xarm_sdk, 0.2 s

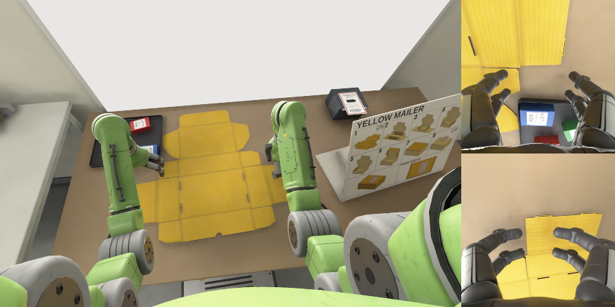R 438 -222 758, -15 0 -99, -99 -2 15, 44, tips 18 -30 131, 18 30 130, -18 30 130, -18 -30 130. L 474 246 776, 0 -1 -100, -1 100 -1, 99, tips 18 58 146, 18 -57 147, -18 -57 147, -18 57 147. Base. Camera 100 -9 1496, 49 -7 -87, -13 -99 0
right.set_servo_cartesian([437.6, -222.5, 758.4, 171.6, 0.0, -88.7])
right.set_gripper_position(297)
right.move_thumb(18.3, -30.1, 130.8)
right.move_index(18.4, 30.0, 130.4)
right.move_middle(-18.4, 30.3, 130.4)
right.move_ring(-18.4, -30.4, 130.4)
left.set_servo_cartesian([473.7, 245.5, 776.4, -179.3, 0.0, -179.5])
left.set_gripper_position(668)
left.move_thumb(18.2, 57.6, 146.4)
left.move_index(18.4, -57.5, 146.7)
left.move_middle(-18.4, -57.4, 146.9)
left.move_ring(-18.4, 57.2, 146.9)
base.move(0.0, 0.0, 0.0)

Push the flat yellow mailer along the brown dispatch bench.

right.set_servo_cartesian([438.1, -224.2, 750.4, 172.0, -0.2, -88.7])
right.set_gripper_position(299)
right.move_index(18.4, 29.8, 130.4)
right.move_middle(-18.4, 30.2, 130.7)
right.move_ring(-18.4, -30.8, 130.4)
left.set_servo_cartesian([473.2, 284.7, 776.9, -179.9, 0.0, -179.0])
left.set_gripper_position(664)
left.move_thumb(18.3, 57.4, 146.2)
left.move_index(18.4, -56.7, 146.3)
left.move_middle(-18.4, -57.3, 146.9)
left.move_ring(-18.4, 57.1, 146.8)
